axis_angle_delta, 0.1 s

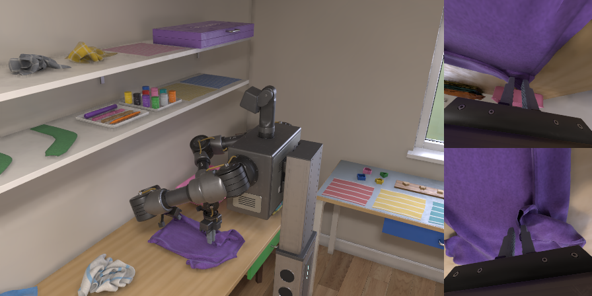R 277 31 35, 0 -4 -100, -14 -99 4, 14. L 515 -43 48, -2 -67 -74, 100 -4 0, 16. Base. Camera -472 1421 1152, 42 -82 -38, -89 -46 2

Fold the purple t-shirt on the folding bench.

right position: 0.1 1.4 -0.2; rotation: 1.00 0.05 0.00 2.6
left position: 0.1 1.6 -1.5; rotation: 1.00 0.08 -0.01 2.0
base: 0.0 0.0 0.0
